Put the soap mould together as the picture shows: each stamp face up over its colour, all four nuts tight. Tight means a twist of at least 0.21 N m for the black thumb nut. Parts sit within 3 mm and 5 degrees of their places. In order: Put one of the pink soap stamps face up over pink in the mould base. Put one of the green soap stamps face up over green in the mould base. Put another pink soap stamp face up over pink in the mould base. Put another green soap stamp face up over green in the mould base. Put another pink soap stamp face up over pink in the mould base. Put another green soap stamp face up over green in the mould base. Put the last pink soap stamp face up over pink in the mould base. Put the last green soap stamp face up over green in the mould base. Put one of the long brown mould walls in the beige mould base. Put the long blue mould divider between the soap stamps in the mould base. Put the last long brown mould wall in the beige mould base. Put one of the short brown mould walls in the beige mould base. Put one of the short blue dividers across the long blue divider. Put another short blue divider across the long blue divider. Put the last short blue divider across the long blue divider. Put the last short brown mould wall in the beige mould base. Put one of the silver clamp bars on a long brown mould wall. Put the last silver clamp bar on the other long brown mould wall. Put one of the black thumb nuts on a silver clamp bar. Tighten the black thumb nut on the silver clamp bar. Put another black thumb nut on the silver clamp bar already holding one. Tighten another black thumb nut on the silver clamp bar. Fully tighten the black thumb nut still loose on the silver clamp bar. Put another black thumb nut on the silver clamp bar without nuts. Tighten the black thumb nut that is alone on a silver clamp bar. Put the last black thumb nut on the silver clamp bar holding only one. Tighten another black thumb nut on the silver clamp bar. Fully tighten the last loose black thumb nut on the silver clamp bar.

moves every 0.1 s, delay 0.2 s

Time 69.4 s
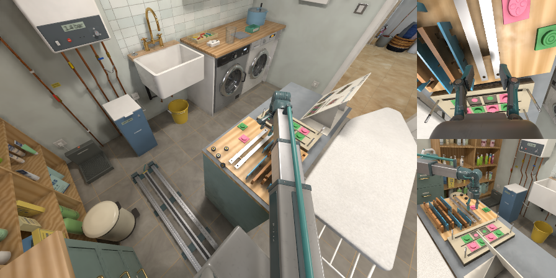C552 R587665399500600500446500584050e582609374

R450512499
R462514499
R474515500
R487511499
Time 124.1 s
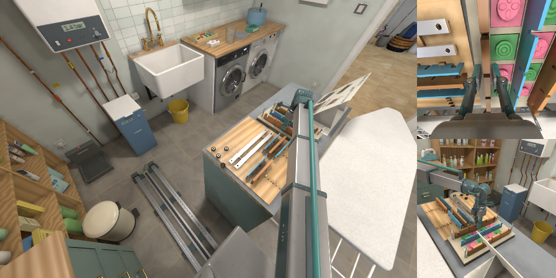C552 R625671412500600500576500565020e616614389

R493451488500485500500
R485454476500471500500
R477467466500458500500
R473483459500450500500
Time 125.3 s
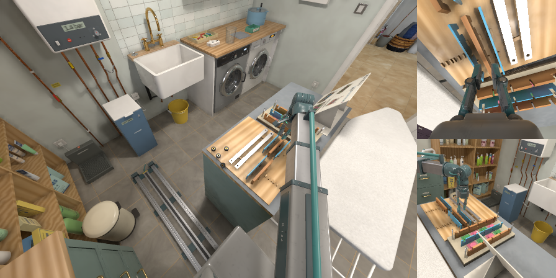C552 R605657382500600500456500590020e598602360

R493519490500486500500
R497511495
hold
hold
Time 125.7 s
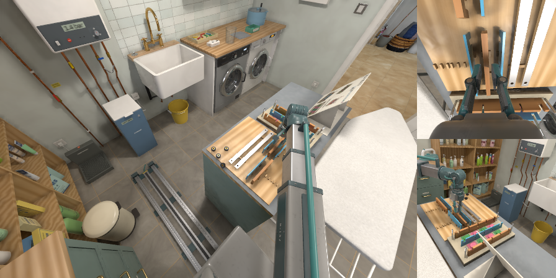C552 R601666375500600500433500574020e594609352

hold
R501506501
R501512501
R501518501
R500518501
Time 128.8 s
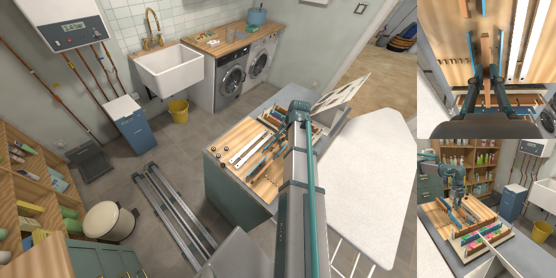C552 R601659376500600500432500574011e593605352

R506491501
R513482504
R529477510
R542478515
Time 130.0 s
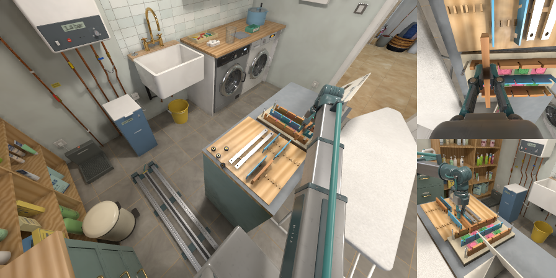C552 R635650387499600500434500575011e624596365

R535516513
R523516508
R512512504
hold
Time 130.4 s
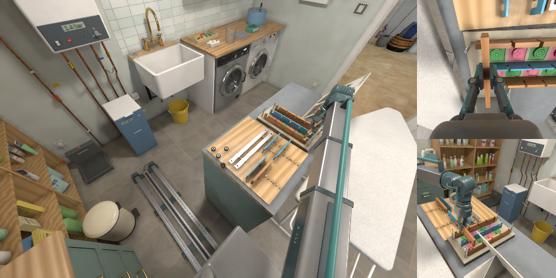C552 R653654394499600500434500575011e640599372

hold
hold
R499502499
R498505499500501500500
R498508499
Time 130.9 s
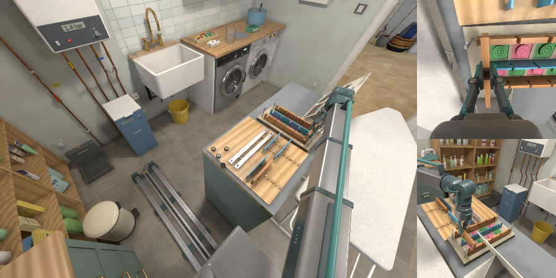C552 R655657395499600500434500575011e642602373

R499510500
R500513500
R500515500
R500513500
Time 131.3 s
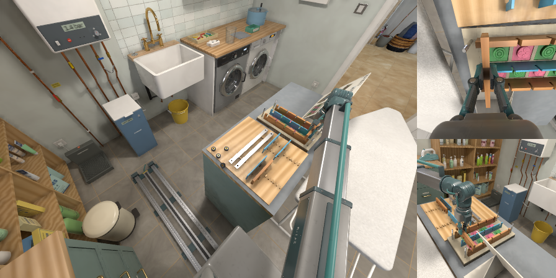C552 R654659394499600500435500576011e642604373

R500510500
R500508500
R500508500
R500511500
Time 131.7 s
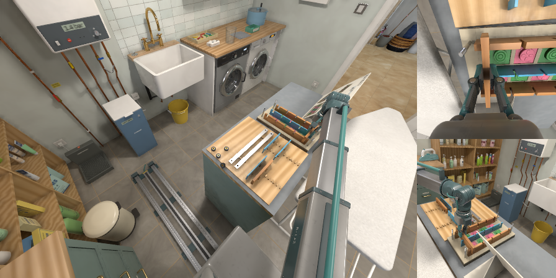C552 R654664394499600500435500576011e642608373

R500513500
R500513500
R500511500
R499507500
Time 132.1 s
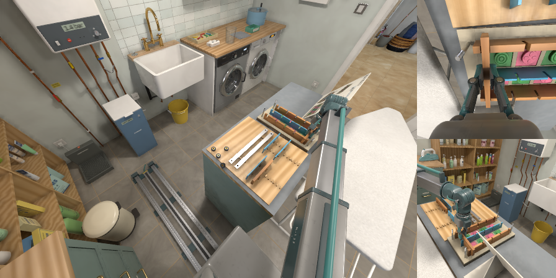C552 R654667394500600500435500576011e642611373

hold
hold
R500502500500500500514
R500502500500500500509
hold
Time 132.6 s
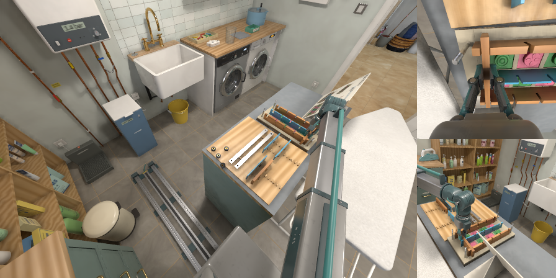C552 R654669395500600500435500576011e642613373

hold
R500497500
R500488500
R499475499
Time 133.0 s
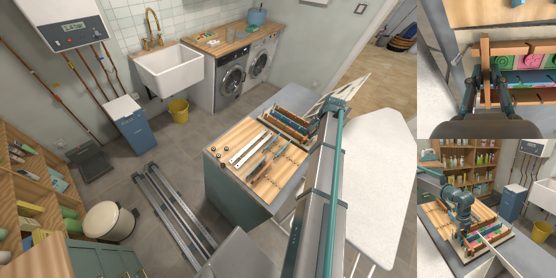C552 R654670394500600500435500576020e642614373

R495459497
R488449493
R474449486500499500500
R460458478
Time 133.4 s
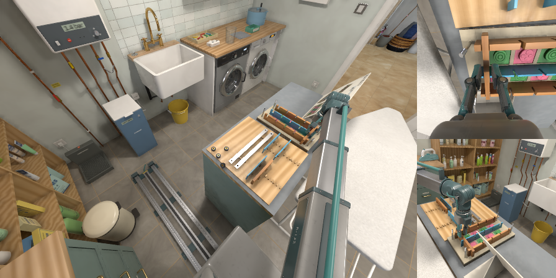C552 R654661394500600500435500576020e642607373

R449474472
R443488469500499500500
R442502468
R442511468500498500500
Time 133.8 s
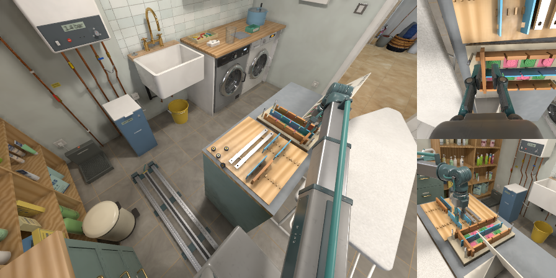C552 R640647387500600500434500575020e631594366

R444520469
R447526471
R454532475
R462535480499499501500
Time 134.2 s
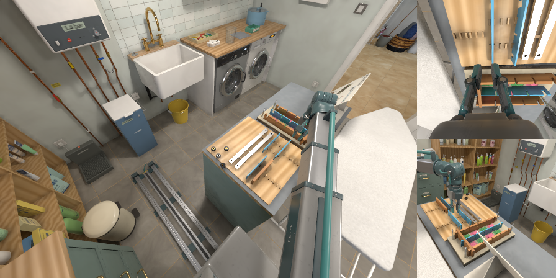C552 R620651376500600500433500574020e612596354

R475534486
R486529492
R494519496
hold
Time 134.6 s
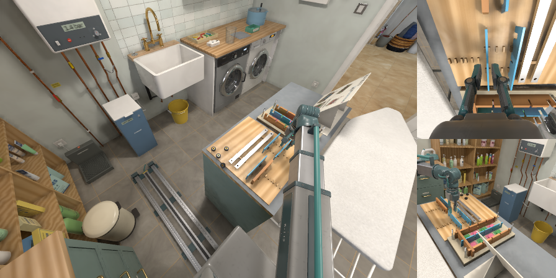C552 R608663369500600500432500573020e600606346

hold
hold
R500506501501500500500
R500512502
R500518502
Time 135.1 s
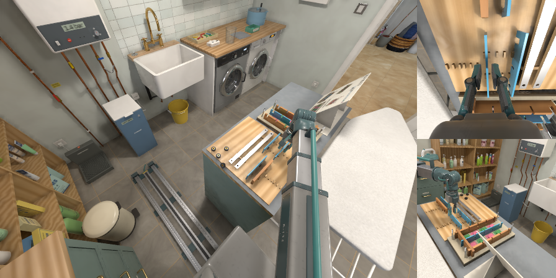C552 R607666368500600500432500573020e598611345

R500518501
R500516500
R500512500
R500508500
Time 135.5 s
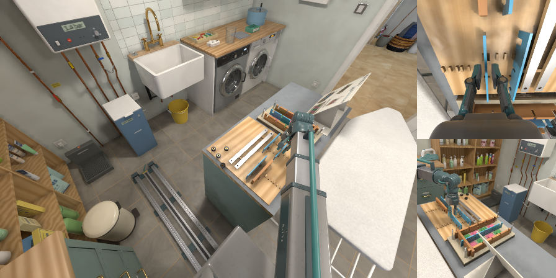C552 R607671369500600500432499573020e598615345

hold
hold
hold
R500500500500500500480
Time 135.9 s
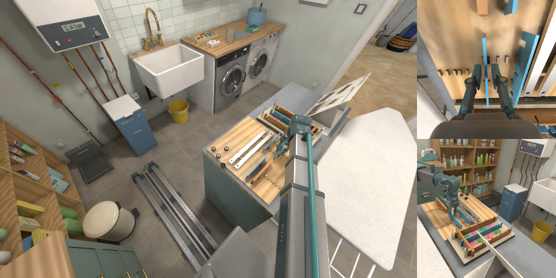C552 R607675369500600500432499573020e598618345

hold
hold
hold
hold
hold
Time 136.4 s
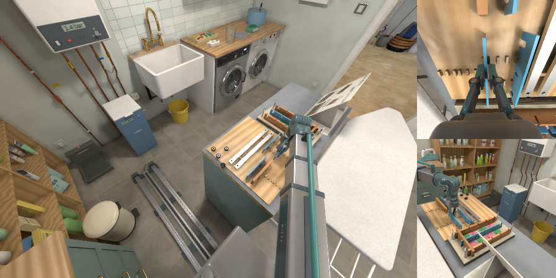C552 R607675369500600500432499573005e598618345

R500499500
R500498500
R500496500
R500493500
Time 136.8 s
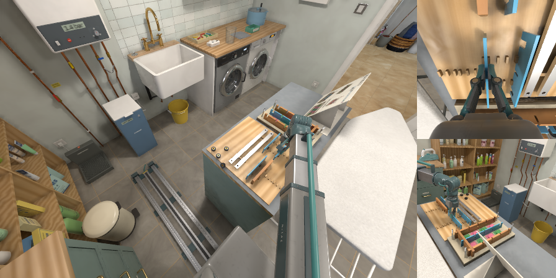C552 R607675369500600500432499573004e598618345

R500488500
R500482500
R500475500
R500469500
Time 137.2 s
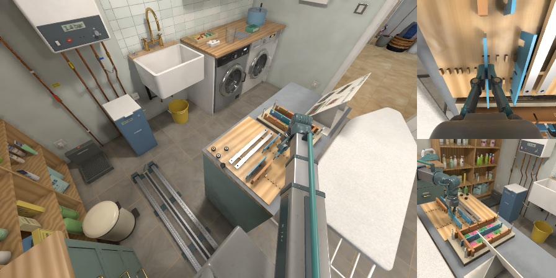C552 R607672369500600500432499573004e598616345

R500467500
R501475500
R500487500
hold
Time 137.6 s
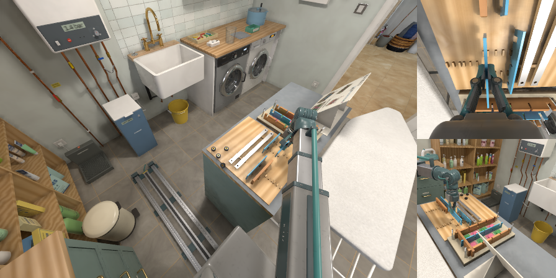C552 R607663369500600501432499573004e598608345

hold
R500500500
R502499501
R507494507
R515488516
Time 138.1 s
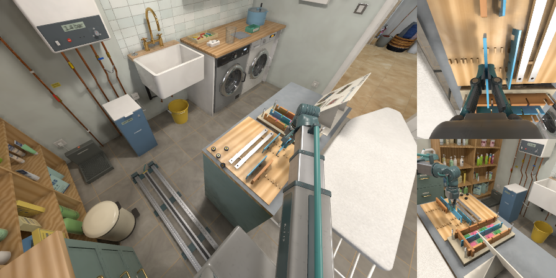C552 R607659369500600500432499573004e598605345

R527485529500501500500
R537485539
R544487546
R547489549500501500500
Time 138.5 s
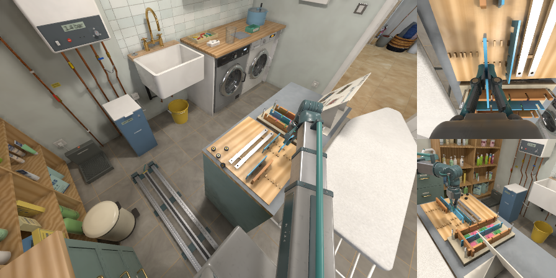C552 R610657372499600500432499573004e602602350

R548492550
R548495549500502499500
R544500546
R539505541
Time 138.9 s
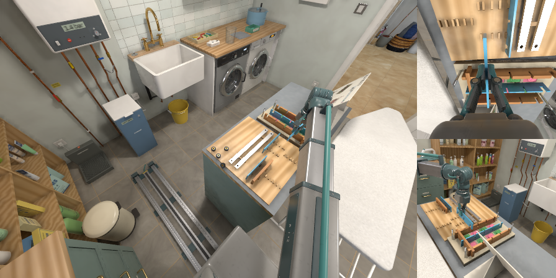C552 R627652390499600500433499575004e617598367

R530511531500501500500
R520515521
R510512511
hold
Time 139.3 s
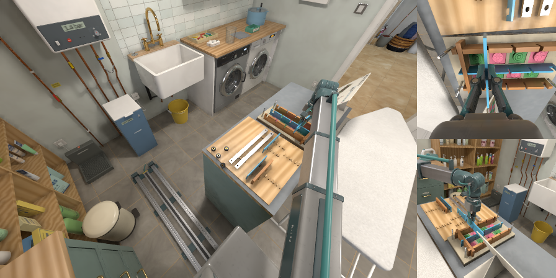C552 R641653404500600500434500575004e630599382

hold
hold
R499502500
R499505500
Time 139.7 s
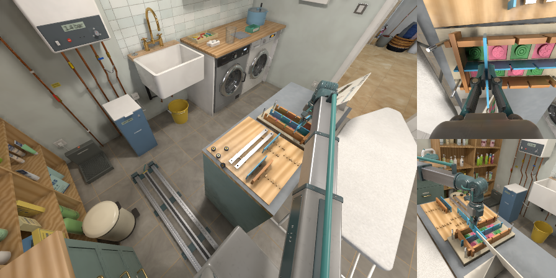C552 R644657407500600500435500576004e633602385

R499509500
R500511500
R500513500
R500514500
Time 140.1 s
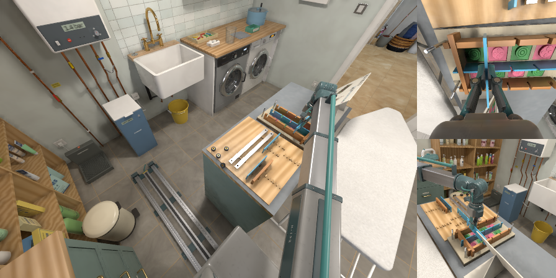C552 R643659407500600500435500576004e633603385

R500513500
R500511500
R500509500
R500508500
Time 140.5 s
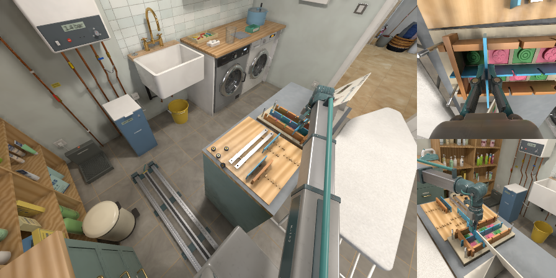C552 R643663407499600500435500576004e633607385

R500510500
R500513500
R500513500
R500512500
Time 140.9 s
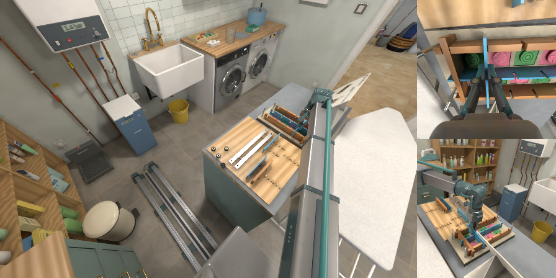C552 R643666407500600500435500576004e633610385

hold
hold
hold
R500502500500500500514
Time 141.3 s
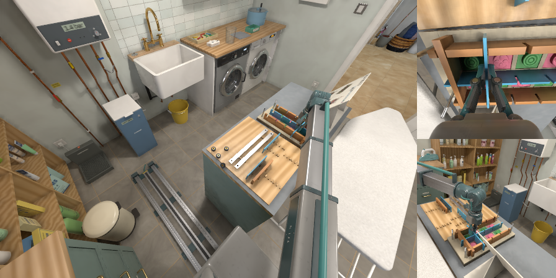C552 R643670407500600500435500576004e633613385

hold
hold
hold
hold
hold
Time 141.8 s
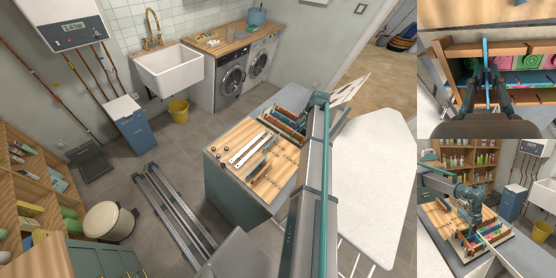C552 R643670407500600500435500576020e633614385

R500498500
R500488500
R497476499
R486466493
R471465485500499500500
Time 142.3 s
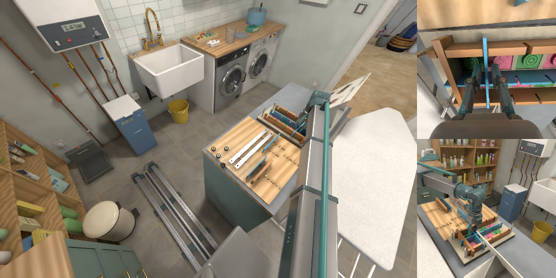C552 R643670407500600500435500576020e632613385

R455473476
R445484471
R441494469500499500500
R440500468
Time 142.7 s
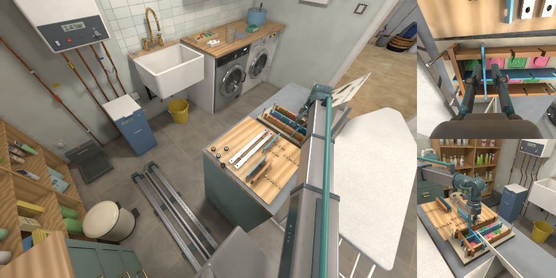C552 R635658403500600500434500575020e625603380

R440506468500498500500
R441510469
R445515472
R453517475
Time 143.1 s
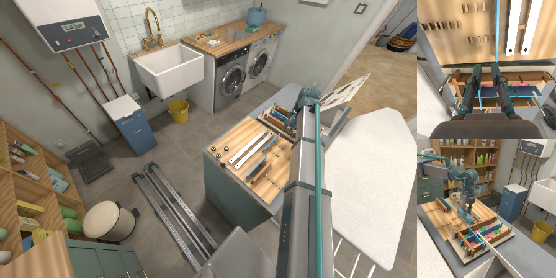C552 R617657394500600500433500575020e606602369

R465520482
R477519488500499501500
R488514494
hold
